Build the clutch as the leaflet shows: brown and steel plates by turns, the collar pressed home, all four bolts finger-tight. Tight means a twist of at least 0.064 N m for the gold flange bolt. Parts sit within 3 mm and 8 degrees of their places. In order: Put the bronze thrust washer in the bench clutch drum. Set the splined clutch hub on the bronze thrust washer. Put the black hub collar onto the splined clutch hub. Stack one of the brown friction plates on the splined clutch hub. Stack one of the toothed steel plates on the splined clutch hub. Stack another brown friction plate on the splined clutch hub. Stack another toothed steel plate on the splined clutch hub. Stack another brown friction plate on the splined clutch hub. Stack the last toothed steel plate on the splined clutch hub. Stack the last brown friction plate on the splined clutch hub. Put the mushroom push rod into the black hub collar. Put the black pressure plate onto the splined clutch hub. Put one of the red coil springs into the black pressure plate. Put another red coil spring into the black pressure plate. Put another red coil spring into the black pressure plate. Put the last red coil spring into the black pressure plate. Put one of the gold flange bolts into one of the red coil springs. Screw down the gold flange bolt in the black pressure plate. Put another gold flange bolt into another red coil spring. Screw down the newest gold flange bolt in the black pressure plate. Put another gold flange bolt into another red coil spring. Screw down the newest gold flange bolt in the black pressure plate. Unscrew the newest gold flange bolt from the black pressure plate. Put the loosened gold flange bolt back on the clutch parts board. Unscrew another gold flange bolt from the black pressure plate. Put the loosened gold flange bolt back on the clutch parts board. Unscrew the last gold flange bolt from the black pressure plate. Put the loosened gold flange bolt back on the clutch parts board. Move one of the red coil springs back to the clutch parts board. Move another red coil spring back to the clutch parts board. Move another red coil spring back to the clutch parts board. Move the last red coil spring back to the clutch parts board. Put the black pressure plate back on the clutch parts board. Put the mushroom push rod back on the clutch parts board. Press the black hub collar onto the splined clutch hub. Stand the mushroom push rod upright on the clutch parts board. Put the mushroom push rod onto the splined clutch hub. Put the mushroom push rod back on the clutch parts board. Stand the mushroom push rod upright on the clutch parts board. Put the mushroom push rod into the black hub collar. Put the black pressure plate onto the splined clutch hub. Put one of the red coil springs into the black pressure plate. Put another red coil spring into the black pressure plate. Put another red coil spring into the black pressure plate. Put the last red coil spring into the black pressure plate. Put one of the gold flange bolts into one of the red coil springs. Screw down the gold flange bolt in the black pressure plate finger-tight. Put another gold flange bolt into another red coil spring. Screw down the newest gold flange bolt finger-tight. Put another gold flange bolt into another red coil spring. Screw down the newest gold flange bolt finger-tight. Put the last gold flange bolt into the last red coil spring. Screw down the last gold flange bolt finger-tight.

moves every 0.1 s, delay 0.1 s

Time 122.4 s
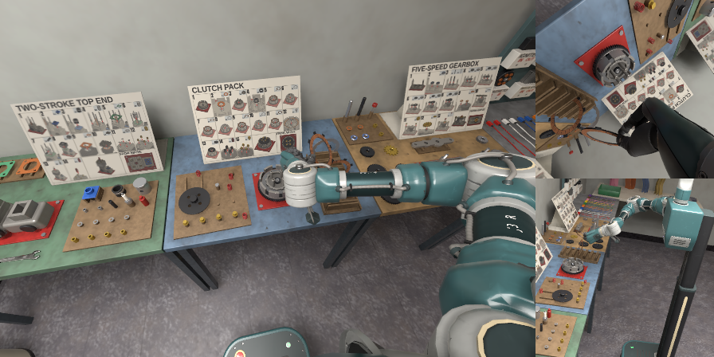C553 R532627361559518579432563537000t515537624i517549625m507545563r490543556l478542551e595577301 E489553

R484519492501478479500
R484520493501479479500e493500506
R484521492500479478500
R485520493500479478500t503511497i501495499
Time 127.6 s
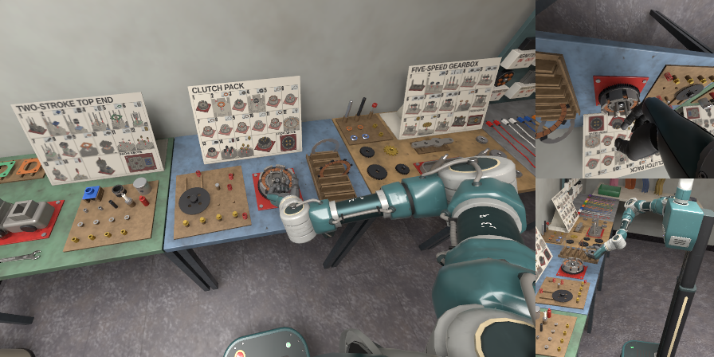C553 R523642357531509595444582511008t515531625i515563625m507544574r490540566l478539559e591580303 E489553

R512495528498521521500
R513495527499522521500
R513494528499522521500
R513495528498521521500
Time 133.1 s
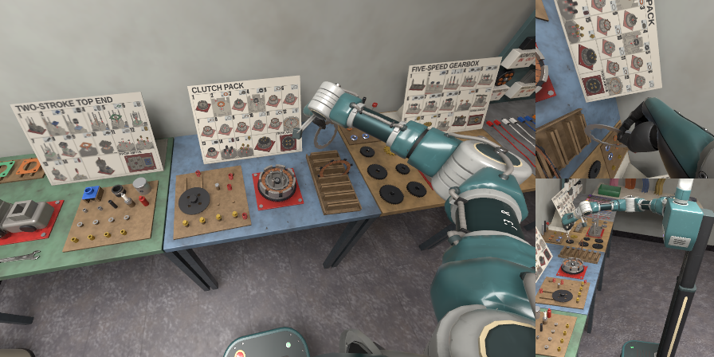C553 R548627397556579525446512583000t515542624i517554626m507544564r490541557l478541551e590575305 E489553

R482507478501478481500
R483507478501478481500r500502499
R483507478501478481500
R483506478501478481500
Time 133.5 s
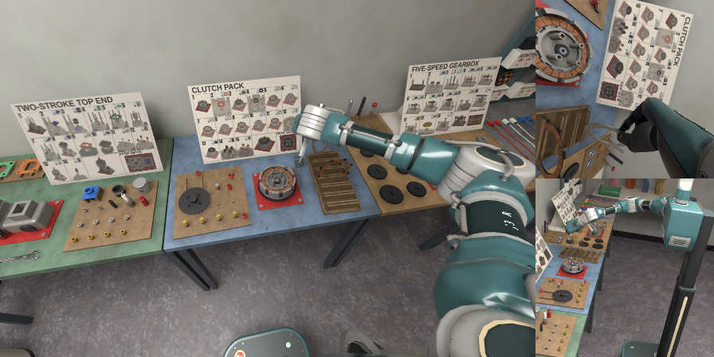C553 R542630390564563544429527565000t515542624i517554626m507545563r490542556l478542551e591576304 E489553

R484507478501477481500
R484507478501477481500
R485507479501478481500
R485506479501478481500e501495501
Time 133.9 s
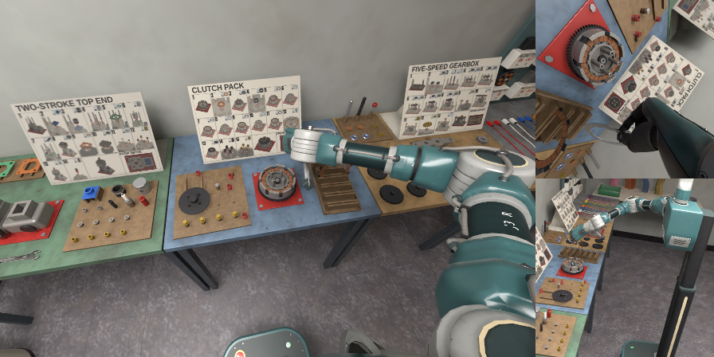C553 R535632382560545566421548539000t515542624i517554626m507545563r490543555l478542551e593576303 E489553

R485506479501478481500
R485507479501478481500
R485507479501478481500
R486506479501478481500
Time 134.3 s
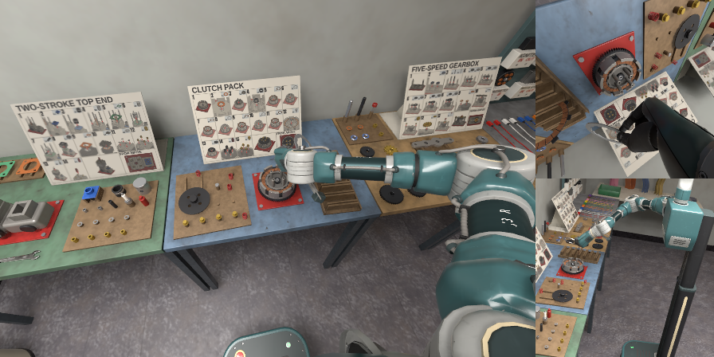C553 R527635373542527587431572511000t515542624i517554626m507545563r490543555l478542551e593574304 E489553

R486506479501478481500
R486506480501478481500
R487507481501478481500
R488509482501478481500e496493505
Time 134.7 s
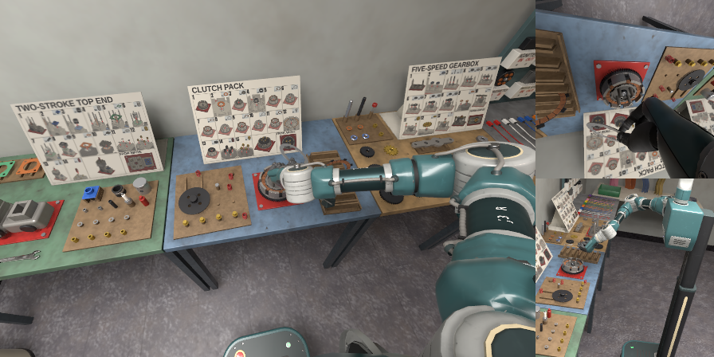C553 R520637366517517597454588492000t515542624i517554626m507545563r490543555l478542551e592573305 E489553

R490515484501478481500
R492523487501479481500
R494528491501483485500
R496529495500490491500
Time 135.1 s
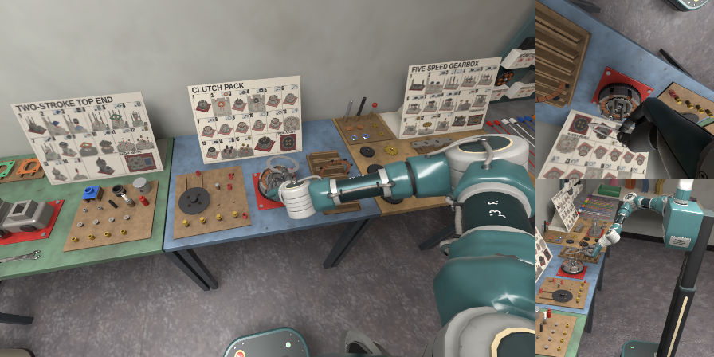C553 R515645360490515598484597483000t515542625i517554626m507545563r490543555l478542551e589573307 E489553

R499522497500495496500
R499510498
R500501499
hold
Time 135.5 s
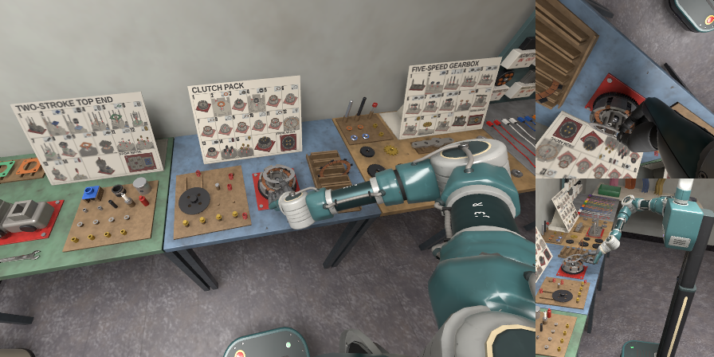C553 R515653359484516597491598483000t515542625i517554626m507545563r490543555l478542551e587575307 E489553

hold
hold
R499502501498497501500
R500505503496494502500
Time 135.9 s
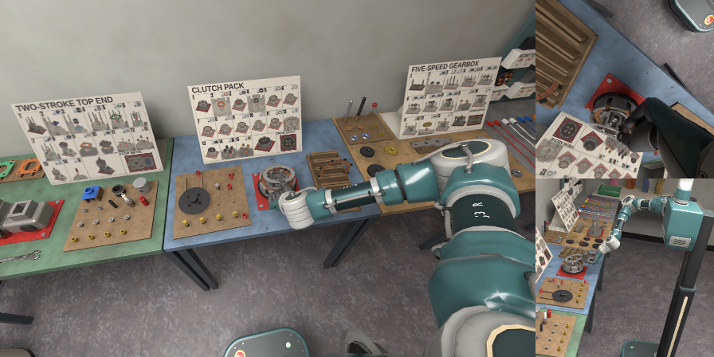C553 R515653359484516597491598482000t515542625i517554626m507545563r490543555l478542551e588575307 E489553

R501507502497495502500
R500508500499497501500
R499508499
R498507499
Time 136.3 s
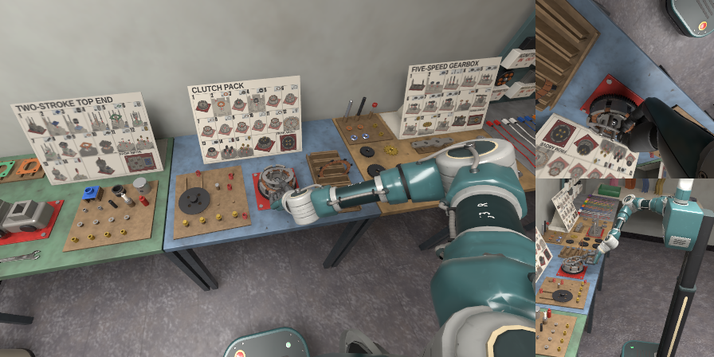C553 R515657360477519595489597478000t515542625i517554626m507545563r490543555l478542551e589575306 E489553

R499505499
hold
hold
R499499499
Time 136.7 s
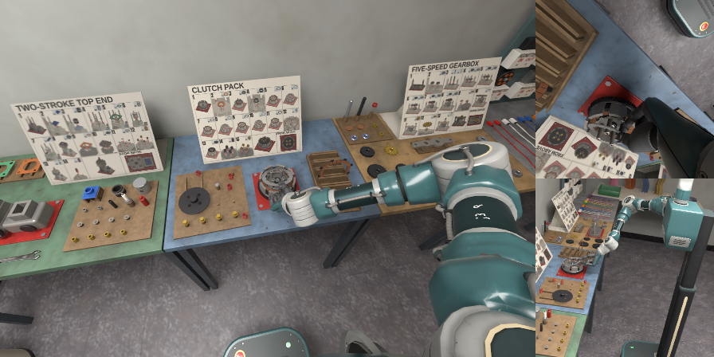C553 R515659360477519595490597478000t515542625i517554626m507545563r490543555l478542551e588576306 E489553

Rt502508497i501492497
R499498499t500503499i500497499
R500498495t500499500i500501500
R503499476t500499500
R506499458t500498500i500502500
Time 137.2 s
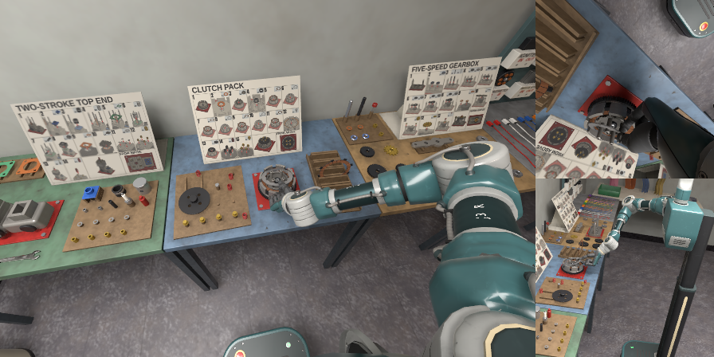C553 R515658358477519595490597478000t515540625i516555626m507545563r490543555l478542551e590576305 E489553

R506490463t500498500i500502500e514498490
R503483479t500496500i499503500m500500502r500499502l500499501
R500487493m500500504r500498506l501498505
Rm500500505r500499504l500499504
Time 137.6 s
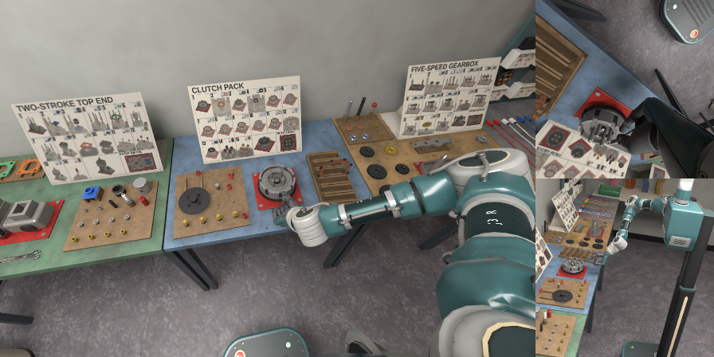C553 R517654346476519595490597478000t515537625i516557626m507545564r490542557l478541551e594575302 E489553

Rm500497506r500497504l500500504
Rm500498505r500498504l500499504
R499497499500502501500t500498500i500502500m499500505l501499504
R499486499500510508500t500494500i499505500
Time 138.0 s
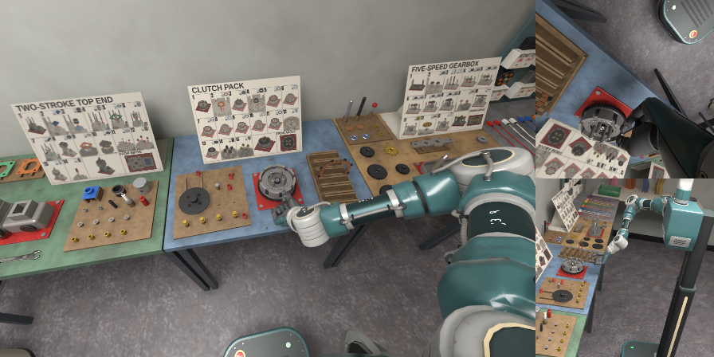C553 R517654346477519595490597478000t515536625i516558626m507543571r490540562l478540556e594575302 E489553

R499475500499518515500m500500502r500500502
R501474502499522518500m500500501
R504478506500523518500r500501501l500500501
R507484509500523518500i500501500r500501501
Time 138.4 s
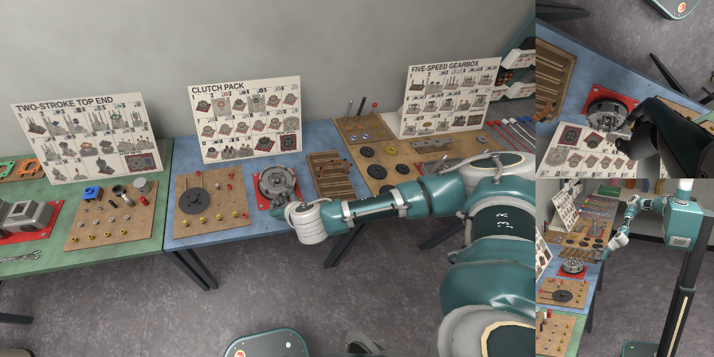C553 R518644347499518598464592483008t515531625i515562626m506544574r490539565l479539559e596576300 E489553

R509488510500523518500
R510492511500523518500e502503497
R511493513500523518500
R511494514500523518500
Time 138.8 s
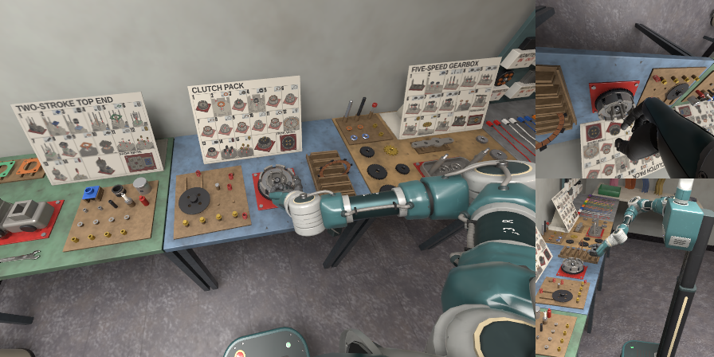C553 R524640352528522594438578501008t515530625i515563626m506544574r490540566l478539560e597578298 E489553

R512496514500522519500
R513495515500522518500
R514495515500523518500
R513495515500523518500
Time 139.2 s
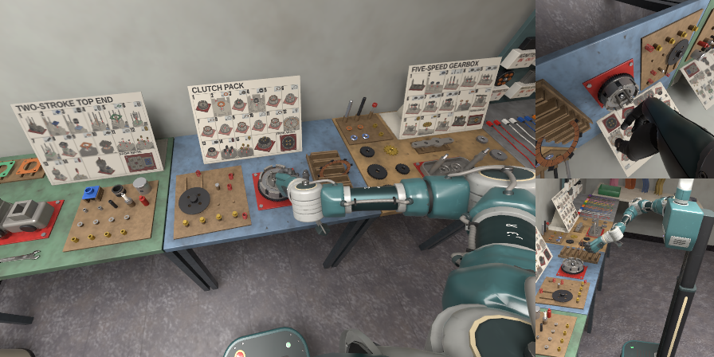C553 R531638358551533580423559525008t515530625i515563626m506544574r490540566l478539560e598580297 E489553

R513495514500523518500
R514495515500523518500
R515495515500523518500e502498499
R515494515500522518500
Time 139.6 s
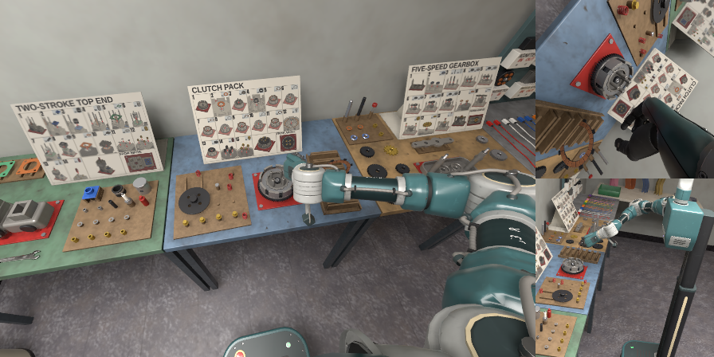C553 R537637364563547562422540549008t515530625i515563626m506544574r490540566l478539560e598581296 E489553

R515493516500522518500
R515495515500523518500
R515495515500523518500
R515495515500523519500
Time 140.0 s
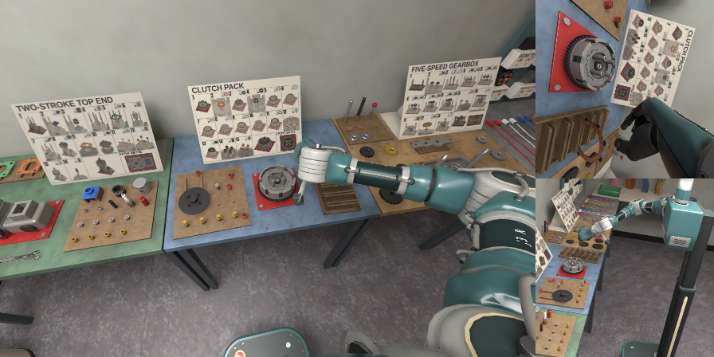C553 R544636370566564539436520574008t515530625i515563626m506544574r490540566l478539560e599581295 E489553

R516496514500523518500
R516498513500522518500
R515501512500522518500
R514505509500523518500e501501499
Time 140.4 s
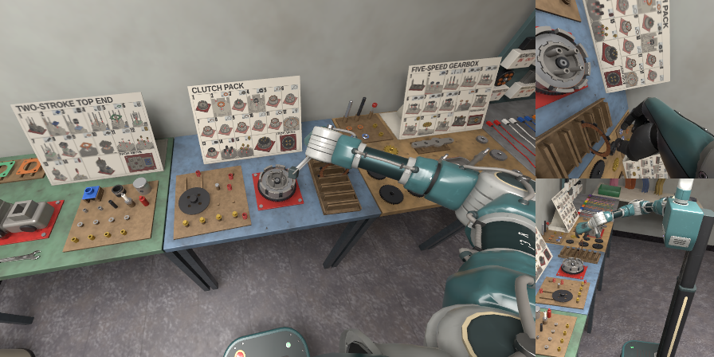C553 R551636376553583516465504594008t515530625i515563626m506544574r490540566l478539560e599582295 E489553

R512508506499521517500
R507506503500513510500
hold
hold
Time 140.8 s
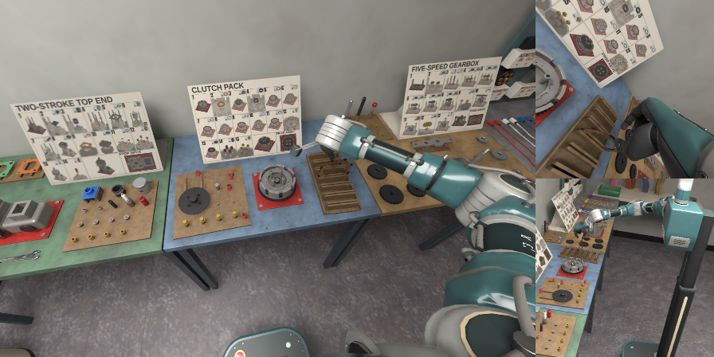C553 R555639378538592504489500599008t515530625i515563626m506544574r490540566l478539560e599582294 E489553

R499498498500500500500
hold
hold
R504511501
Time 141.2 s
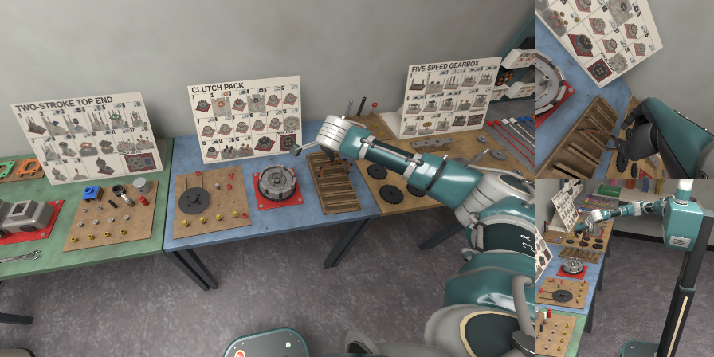C553 R555639378538592504489500599008t515530625i515563626m506544574r490540566l478539560e599582294 E489553

R509522502499500500500
R509523501
R506515500
R502507499
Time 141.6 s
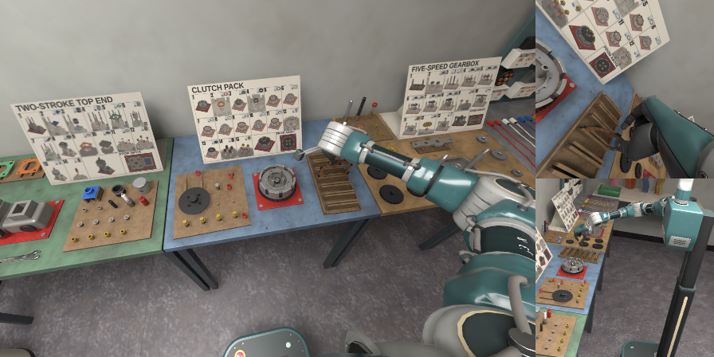C553 R558646379538593503489501599008t515530625i515563626m506544574r490540566l478539560e599585293 E489553

hold
hold
hold
Rt500506500i500495500
hold
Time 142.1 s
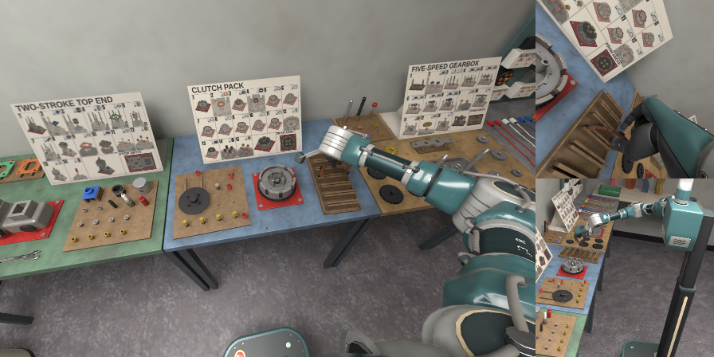C553 R559648379538593503489501599006t515531625i515562626m506544574r490540566l478539560e599585293 E489553

Rt500506500i500494500
Rt500505500i501494500
Rt500505500i501494500
Rt500505500i501494500
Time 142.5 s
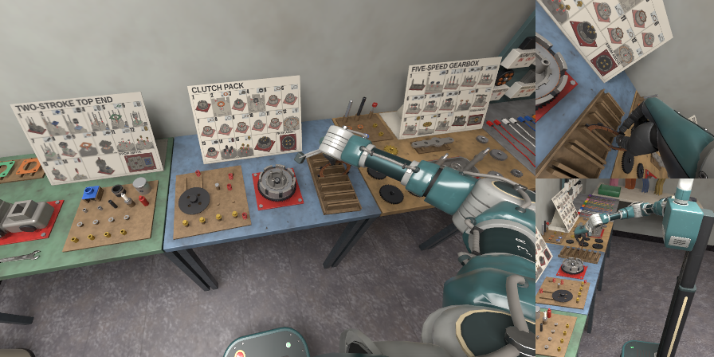C553 R559648379538593503489501599000t515539625i516555626m506544574r490540566l478539560e599585293 E489553

Rt500503499
Rt501507497i501492497m500500498r500500498l501500498
Rt501510496i501491496m500500497r500500497
Rt501511496i501493497m500500497r500500497l501500497
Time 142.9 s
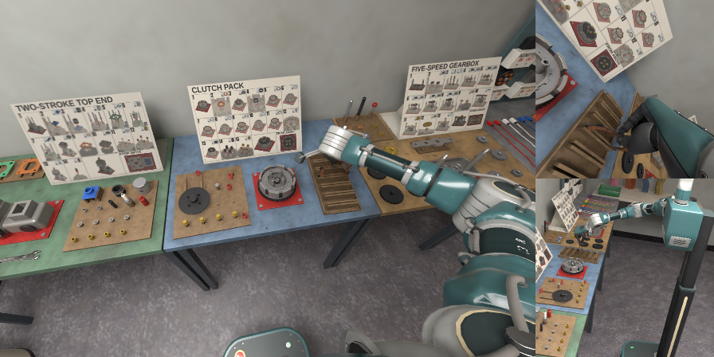C553 R559648379538593503489501599000t515538625i517550625m506544572r490540564l479539558e599585293 E489553

Rt501511497i501495498m500500497r500500497
R500492499i501496498m500500497r500500497l501500497
R500478499m500500497r500500497
R498463498500499499500
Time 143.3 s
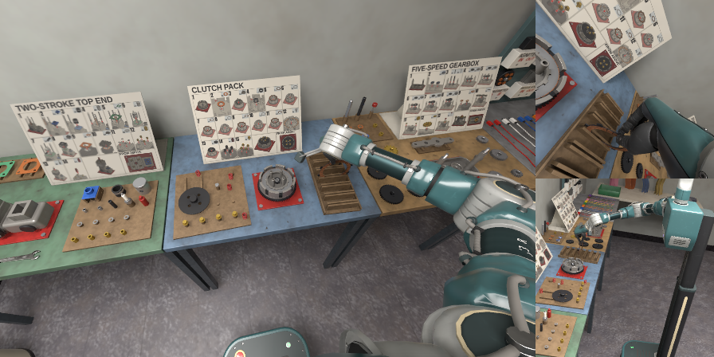C553 R559646379538593503489501599000t515538625i517550625m506544569r490540561l479539555e599585293 E489553

R496452497500497497500t501511496m500500497r500501497l500500498
R491454494500491491500e503482505
R485465491500485485500m500500497l500500498
R481482489500481480500m500500497r500501498l500501498
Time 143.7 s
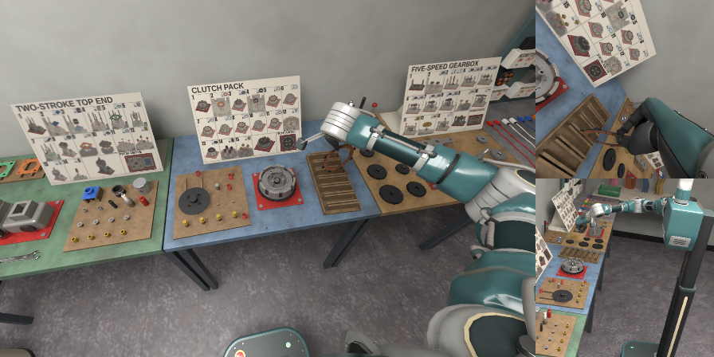C553 R556626377548587509476503597000t515538625i517550625m506544565r490541558l479539553e601577295 E489553

R479497488500479478500
R480505488500478478500
R480509487500478479500m500501499r499501499l500501499
R481511487500479479500
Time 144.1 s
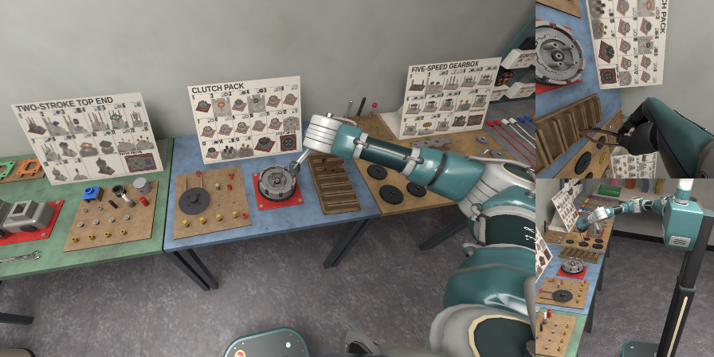C553 R548626373568568528449516585000t515538625i517550625m506544563r490542556l479541551e598578297 E489553

R481512487500479479500
R481512487501479479500
R482511487501478478500e494501505
R482511487500478478500
